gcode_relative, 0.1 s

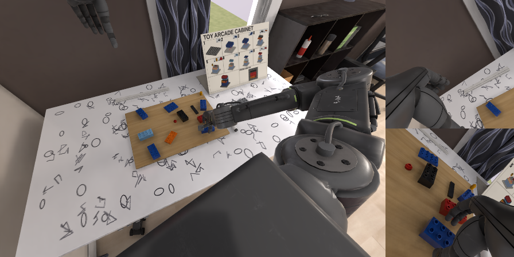R 401 -310 749, 0 0 -100, 94 -33 0, 47, tips 13 10 104, 20 69 106, 5 69 105, -8 34 55, -18 33 50. L 562 -82 1121, 0 0 -100, -100 0 0, 81, tips 13 10 103, 18 -89 104, 3 -90 105, -11 -90 102, -24 -88 86. Base. Head -33 55. Camera 114 -42 1278, 48 -32 -82, -55 -84 0

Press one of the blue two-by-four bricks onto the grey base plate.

T1 G91 G1 X0.0 Y-0.3 Z-2.1 A0.0 B0.0 C0.0 S46.6
